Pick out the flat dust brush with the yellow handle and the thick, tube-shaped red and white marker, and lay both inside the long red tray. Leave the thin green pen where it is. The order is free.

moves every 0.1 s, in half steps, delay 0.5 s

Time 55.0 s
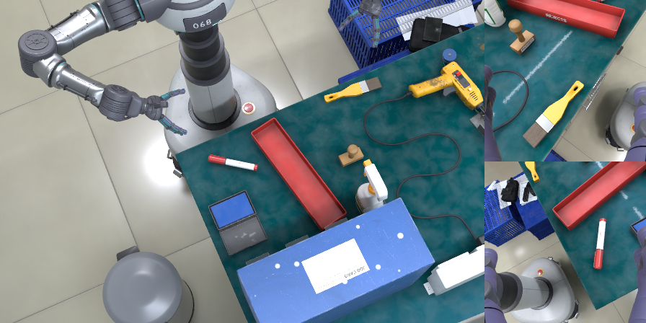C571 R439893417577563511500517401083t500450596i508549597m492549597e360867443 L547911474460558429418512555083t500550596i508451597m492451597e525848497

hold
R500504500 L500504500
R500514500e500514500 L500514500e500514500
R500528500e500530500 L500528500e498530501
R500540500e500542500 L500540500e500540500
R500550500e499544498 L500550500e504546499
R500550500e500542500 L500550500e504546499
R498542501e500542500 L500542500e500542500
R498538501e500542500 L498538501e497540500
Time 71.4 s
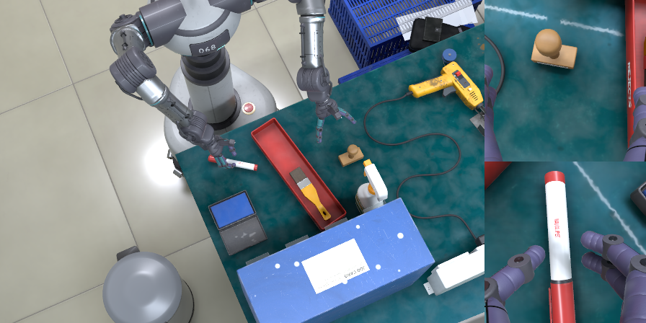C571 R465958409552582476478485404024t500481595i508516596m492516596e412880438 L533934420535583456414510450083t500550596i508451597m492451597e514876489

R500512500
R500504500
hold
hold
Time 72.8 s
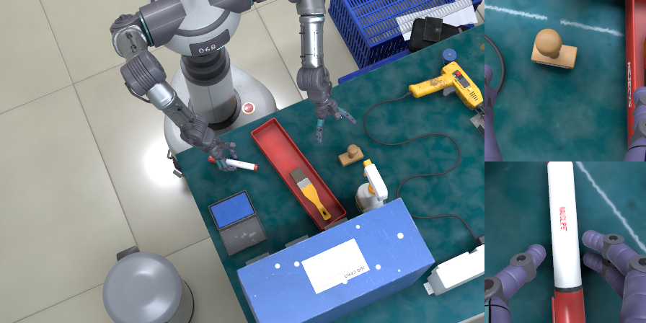C571 R465965410552582476478485404022t500482596i508516597m492516597e418883438 L532934420535583456414510450083t500550596i508451597m492451597e514876489

Rt500512494i500492496m500492496
Rt500518491i500489494m500488494
Ri500487494m500487494
Rt500514494i500489496m500488495
Rt500511495i500491497m500490496
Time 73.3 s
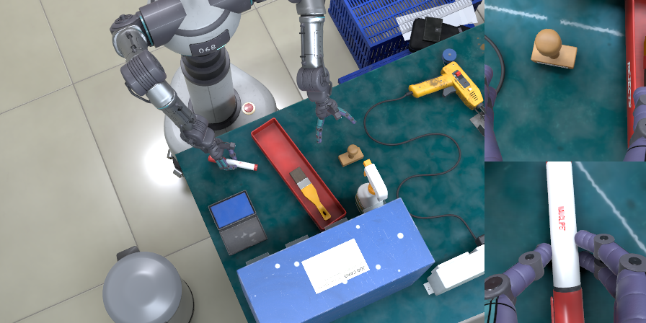C571 R465965409552582476478485404013t500487597i508511598m492511598e418883438 L532934420535583456414510450083t500550596i508451597m492451597e514876489

Rt500512495m500489496
Rt500514494i500489496m500488495
R500498500t500511495i500491496m500490496
R504482499500502500500
R511462501500506500500
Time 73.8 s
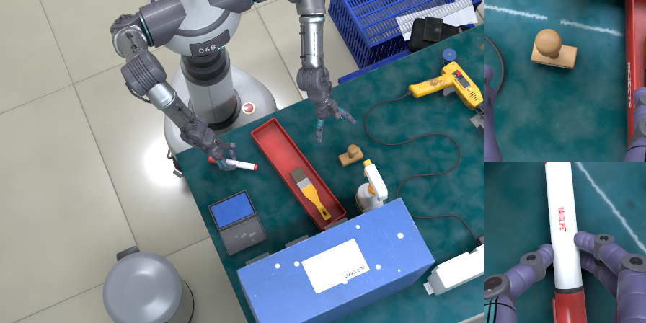C571 R465965409552582475478485404011t500489596i508511597m492511597e418883438 L533934420535583456414510450083t500550596i508451597m492451597e514876489

R525452502500516500500i500491497
R541452502500526500500
R552462506500534500500
R555472509500536500500
R553480510500536500500
R552486512500536500500
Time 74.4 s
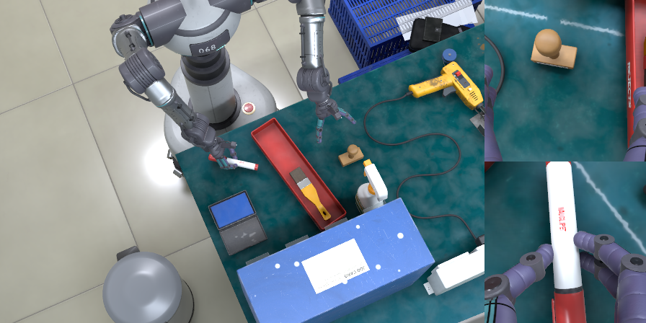C571 R466961409551582474476485404011t500488596i508511596m492511597e417881439 L532934420535583456414510450083t500550596i508451597m492451597e514876489

R549492518500534500500e552514543
R548496523500534500500e531518515
R542500519500532500500e519520497
R537500516499530498500e515522490
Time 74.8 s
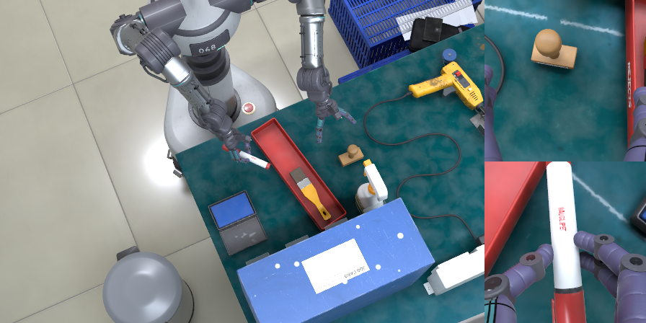C571 R476953410544582464454485412011t500488596i508511597m492511597e428877450 L533934420535583456414510450083t500550596i508451597m492451597e514876489

R531504518499524498500e514522488
R526506515499520498500e512522487
R517508511500514500500e510520487
R511510509500510500500e507518489
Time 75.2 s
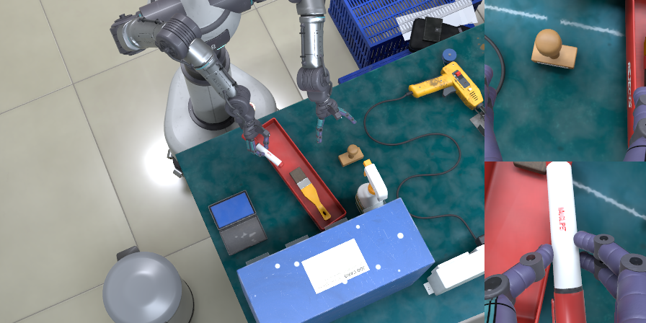C571 R487951414532583454434485427011t500488596i508511597m492511597e439879459 L533934420535583456414510450083t500550596i508451597m492451597e514876489

R504508505
hold
R500500500
hold
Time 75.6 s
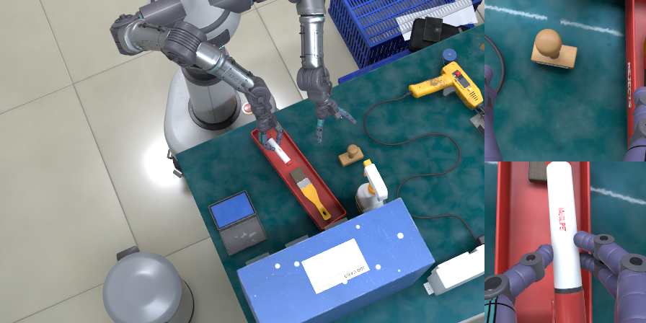C571 R494952417523582447420485442011t500488596i508511597m492511597e442885455 L533934420535583456414510450083t500550596i508451597m492451597e514876489

hold
Re489508475
Re476518450
R500500500e473530439
